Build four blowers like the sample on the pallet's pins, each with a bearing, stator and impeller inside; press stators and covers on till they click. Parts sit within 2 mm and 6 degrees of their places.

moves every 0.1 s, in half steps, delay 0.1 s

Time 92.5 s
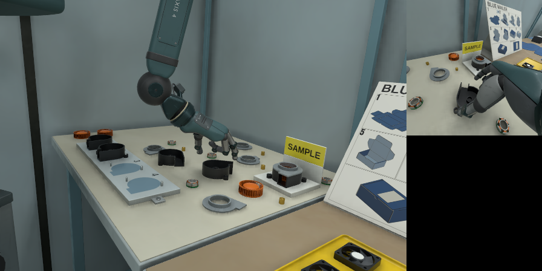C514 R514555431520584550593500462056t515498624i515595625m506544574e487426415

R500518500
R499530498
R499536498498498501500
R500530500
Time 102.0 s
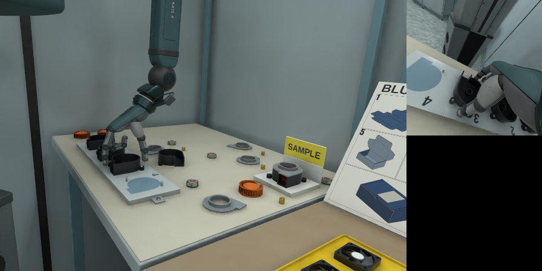C514 R455561427509598485409502459058t516497625i515595625m506544568e471421447

Ri500499500m500499504
hold
hold
R500484500
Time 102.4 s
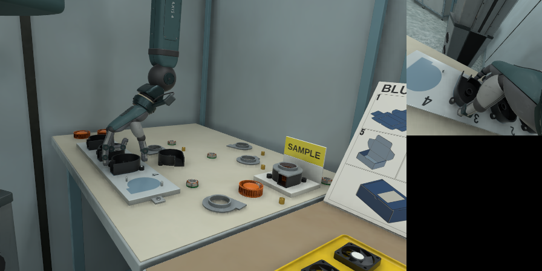C514 R455561427509598485409502459055t515499625i515594625m506543574e471421447

R501466502
R502454503501504494500
R506446508501510487500
R514438517500518476500
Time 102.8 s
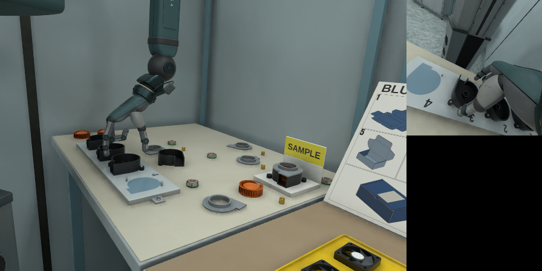C514 R456553428512598485408505461055t515499625i515594625m506543574e470415446

R519440523500528466500
R520460525502540459500
R519480526507548455500
R520492525512554455500
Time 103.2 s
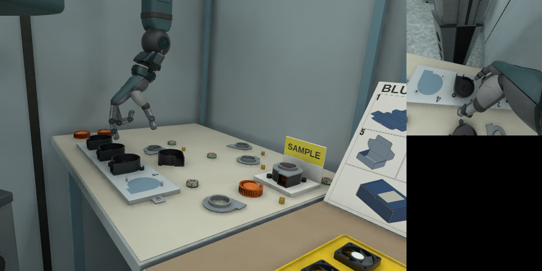C514 R461542433534592480406531485055t515499625i515594625m506543574e464399445

R522498524516558457500
R522502524519560462500
R521502522523560464500
R522502521528560467500
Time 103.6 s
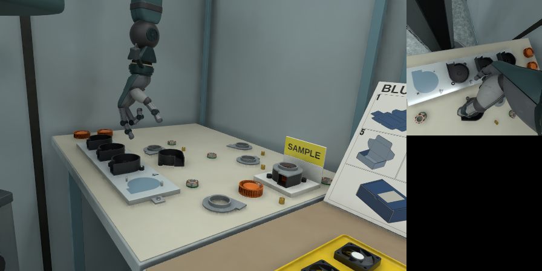C514 R466542438551582472424558529055t515499625i515594625m506543574e461395446

R522500521531560471500
R521500522534560476500
R521500522536560479500
R521500522540558481500
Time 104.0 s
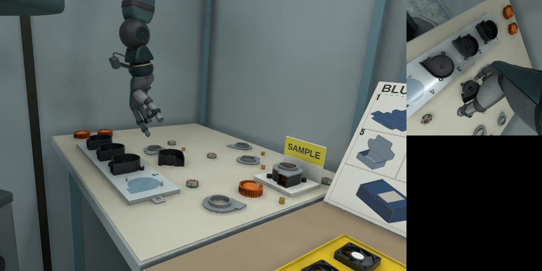C514 R471542442553578466460558571055t515499625i515594625m506543574e461395445

R521500522543556481500
R522504521546556485500
R521510519548554488500
R522528521545546490500
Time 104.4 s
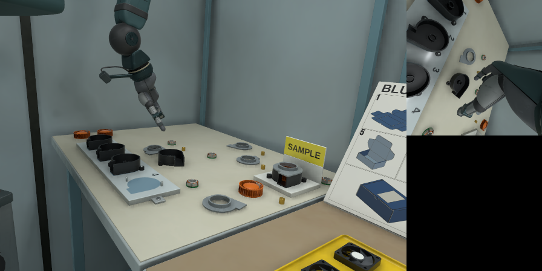C514 R476542447548583471503532595055t515499625i515594625m506543574e464400445

R524544520540536494500
R519548516533528494500
R514542512525520497500
R507534507515512497500
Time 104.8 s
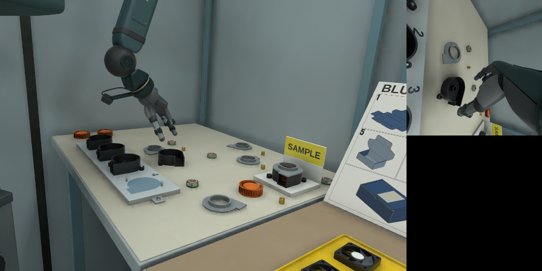C514 R480551452545587482529505596055t515499625i515594625m506543574e469415447

R502528503506504498500
R501516502
R500504500500500500500
hold
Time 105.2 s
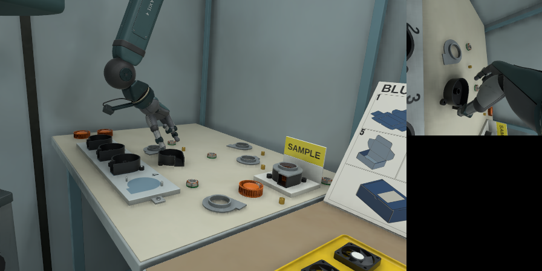C514 R481555453546588484532500595055t515499625i515594625m506543574e470422448

hold
hold
R500510500499498498500
R502520499500498497500
R502530499500498497500
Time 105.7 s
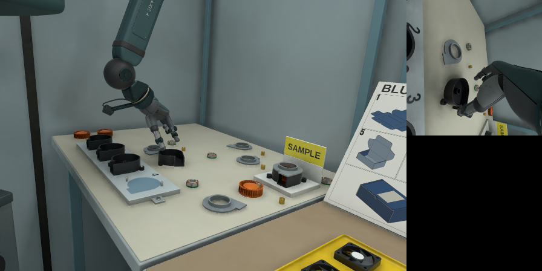C514 R481556452546587484532500595055t515499625i515594625m506543574e470423448

R500536497499498498500
R500530500
R500520500
hold
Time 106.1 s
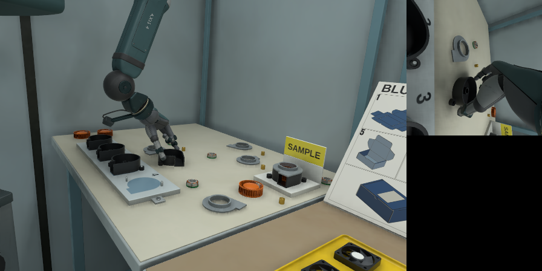C514 R481563452548587484531500595055t515499625i515594625m506543574e471431448

R500502500
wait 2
Rt500504500i500495500
hold
Rt500504500i500495500
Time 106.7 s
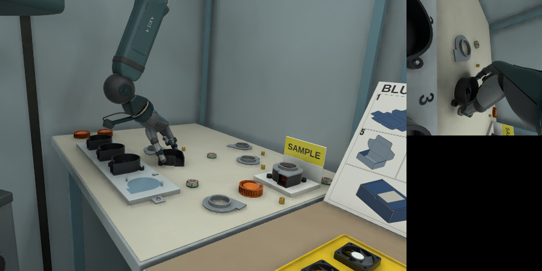C514 R481564452547587484531500595052t516501625i516591625m506543574e471432448

Rt500504500i500495500
Ri500495500
Rt499500500i500499500
Rt500503500i500496500m500500499
Rm500500497
R500500500501502502500t500504500
R502500499503508508500t500505500i500496500m500500497
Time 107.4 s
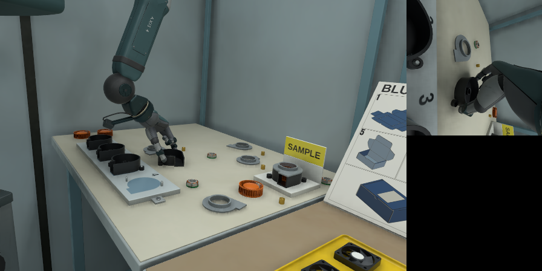C514 R481564452547587484531500595047t516503624i515587625m506543572e471432448

R504498499507518517500m500500497
R506498501513530525500
R507498500518540532500
R509498499522548534500
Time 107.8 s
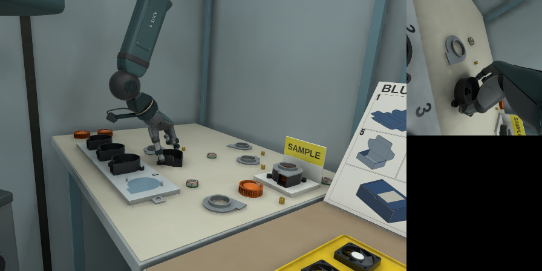C514 R481564452531594484547499588047t515504624i515587625m506543569e472429447

R508498497523552533500
R507498495525552529500
R504500495524546523500
R504500495522538516500
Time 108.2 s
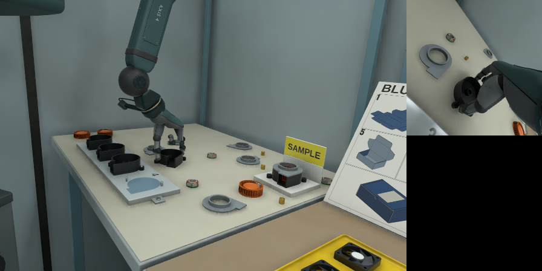C514 R482564452505600495577499564047t515504624i515587625m506543569e474425443

R502500496515530511500
R500500497510520507500
R500500497507510503500
hold
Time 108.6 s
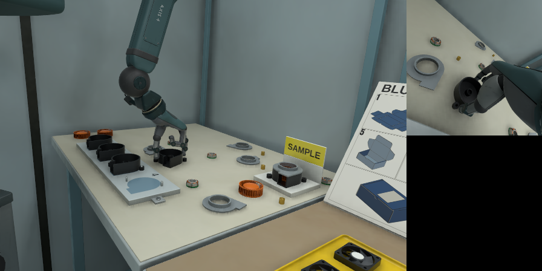C514 R482564452497600506588500547047t515504624i515587625m506543569e475425442

R500500500500500500500
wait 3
Rt501509500i501490500
Rt501517500i501483500m500501499
Rt501522499i501477498m500500497
R500498500t501522499
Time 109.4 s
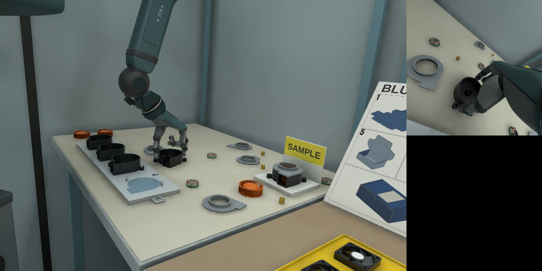C514 R482564452497600506588500547046t516505624i515586625m506544568e475425442

R500484500t501523499m500500497
R500466497i502478498
R497444485500502500500m500501498
R492432469499504498500
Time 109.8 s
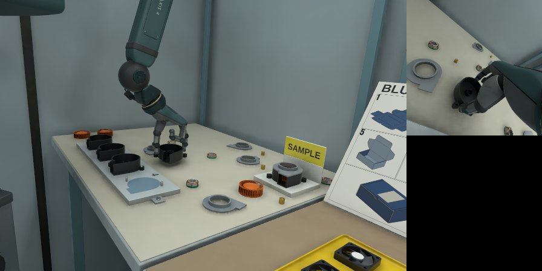C514 R482559451497600506589500547045t516505625i515586625m506544564e475422441

R487446438497510500500
R483470411494514499500
R481488398495518496500
R477498393493522497500
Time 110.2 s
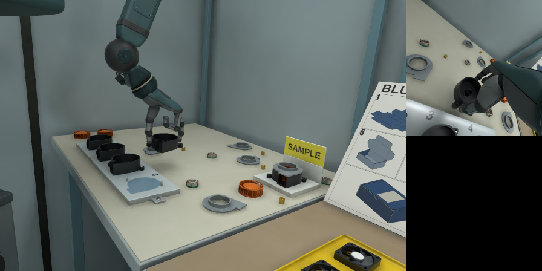C514 R479549436499600504592499539046t516505625i515586625m506545563e478412433

R476502391493524497500
R480506394493526497500
R483518404494526499500
R486528422494522499500
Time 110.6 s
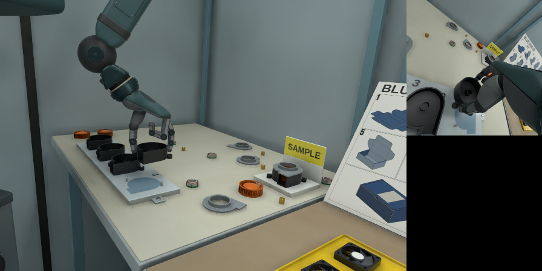C514 R474550414501600500598499521046t515505625i515586625m506545563e486418415

R490528448494514499500
R495522469497508500500
R498512484
R498504494498502501500
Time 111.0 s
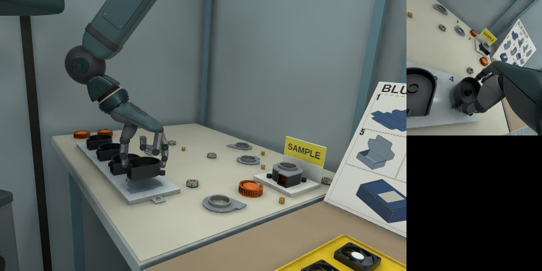C514 R472555404501600497599499512046t516505625i515586625m506545563e489426402

hold
hold
hold
R501506502500498500500
R502516503
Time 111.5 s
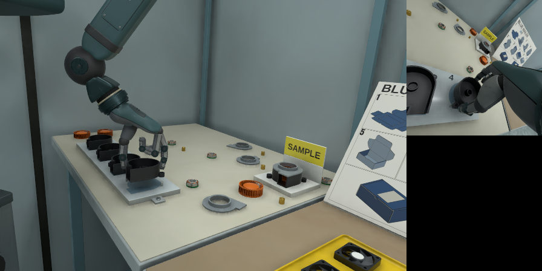C514 R472555404501600497599500511046t516505625i515586625m506545563e489427401

R501520502498498501500
R500520500
R500518500
R500514500
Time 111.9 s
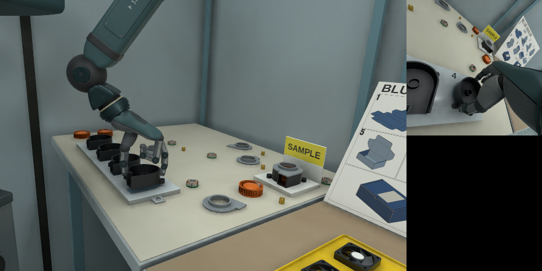C514 R472560404500600496599500513046t516505625i515586625m506545563e489430402

R500508500
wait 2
Rt500512500i501489500
Rt500499500i500499500
Rt500498500i500502500
Rt500496500i500504500
Rt500494500i500508500m500499503
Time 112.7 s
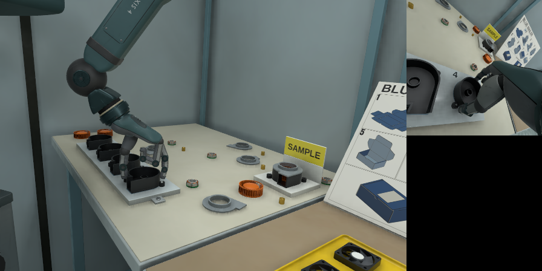C514 R472561404500600496599500513049t515503625i515587625m506545563e489432402

Rm500500506
Rt500499500m500500506
Ri500501500m500500506
Rm500499505
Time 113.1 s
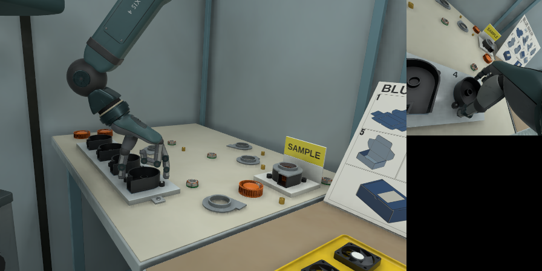C514 R472561404500600496599500513057t515497625i515595625m506544569e489432402

hold
Ri500499500m500500502
hold
hold
R500492500
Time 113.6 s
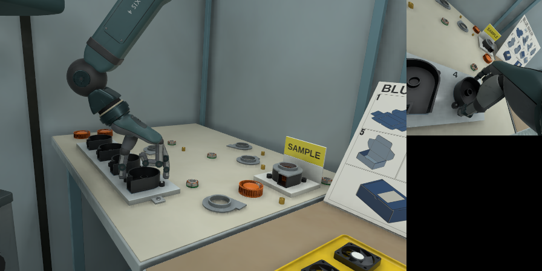C514 R472561404500600496599500513055t515499625i515594625m506543574e489432402

R500482500
R500474500
R500470500
R500474500
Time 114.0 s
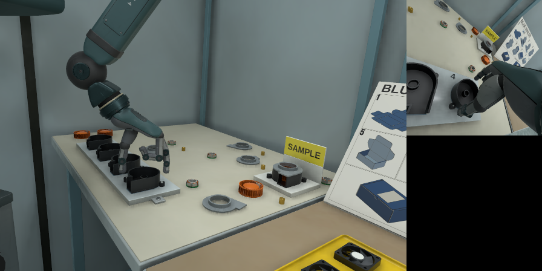C514 R472557404500600496599500513055t515499625i515594625m506543574e489429402

R500484500
R498492501
hold
hold
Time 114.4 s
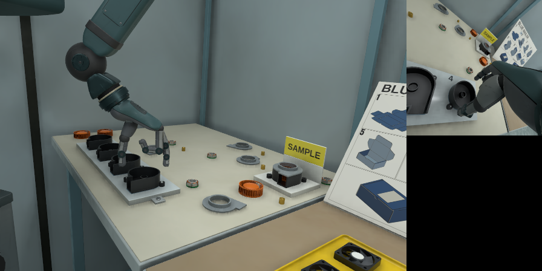C514 R472554404500600496599500513055t515499625i515594625m506543574e489425402

hold
Ri501501500m500500501
Rt500497500i502504500m499501512
Rt500494500i505508500m499514535
Rt500491499i506508500m499537546
Rt500492498i506506499m501557535
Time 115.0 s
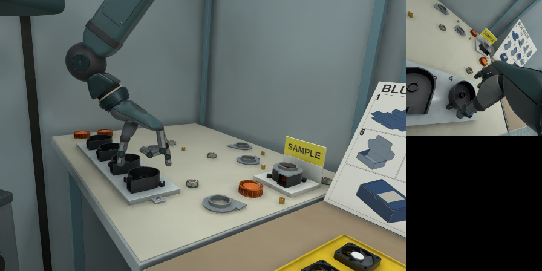C514 R472554404500600496599500513067t515494625i519602625m505549601e489425402

Ri504503499m501548514
Rm501528501
Rm501510499
hold
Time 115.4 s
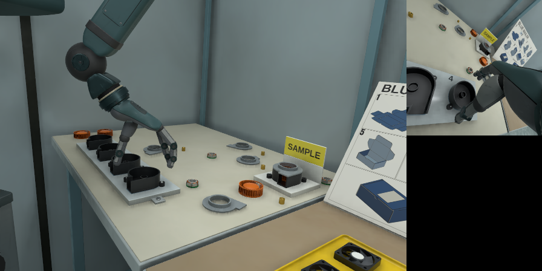C514 R472554404500600496599500513096t515488623i523603625m506605625e489425402

hold
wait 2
R503484500t500514502i500493500m500491500
R507470503t500518502i500489500m500488500
R528470515500496500500t500515501i500489500m500488500
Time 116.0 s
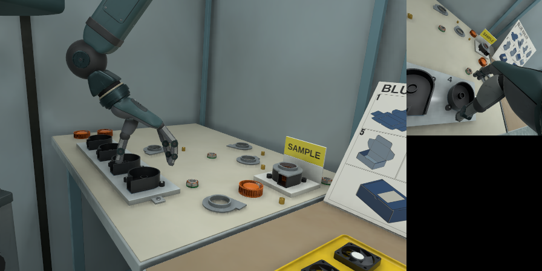C514 R473551404500600496599500513090t515495624i523598626m507601625e489423402

R553478529502492499500t500511500i500490500m500488500
R574490541502490499500t500511500i500489500m500488500
R587500549500490500500t500513500i500489500m500488500
R593504551501490502500t500511500i500489500m500488500
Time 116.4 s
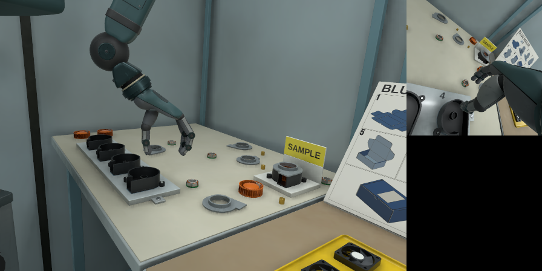C514 R485548411501600497598500519058t515511625i523584626m507585625e486413406

R594504553501492502500t500509500i500488500m500488500
R594504553502492499500t500509500i500488500m500488500
R595504553502494499500t500499500i500499500m500498500
R593504551502494499500t501510498i500495499m500495499
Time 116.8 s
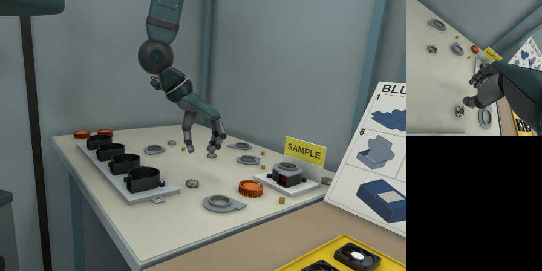C514 R506549422501600498597500525032t515523625i523569626m507570625e484408413

R593504551t500504500i500496500m500495500
R592506550502496499500t500504500m500495500
R592506552502496499500t500506499i500496499m500497499
R592506552t502521493i499489496m499491496
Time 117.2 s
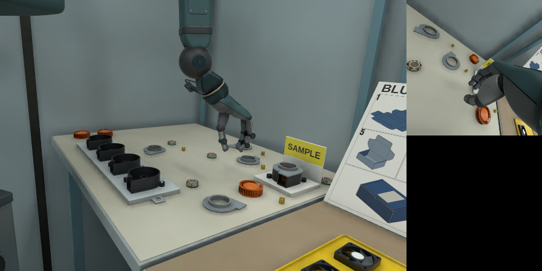C514 R527551433500600499596500528024t516528624i523566626m507566625e484411417

R589508549501498502500t500499500i501500500m500500501
R579518544500498500500t499493502
R562528535502498499500i501506502
R537530520
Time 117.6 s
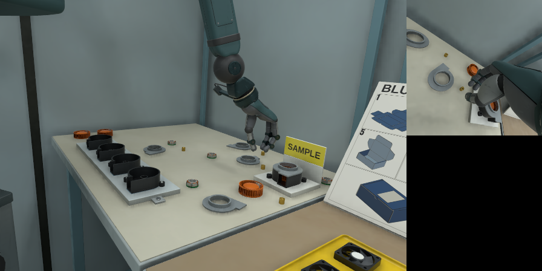C514 R545554443499600499595501530019t515531624i524564625m506565625e484419420

R516524508
R504514502
hold
hold
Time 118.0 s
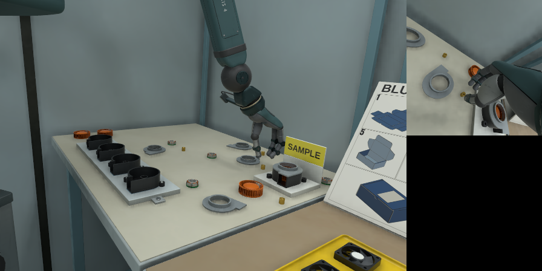C514 R549558445500600500595500530022t515529624i524566625m506565626e485426421

hold
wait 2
R500508500
R500518500
R500528500
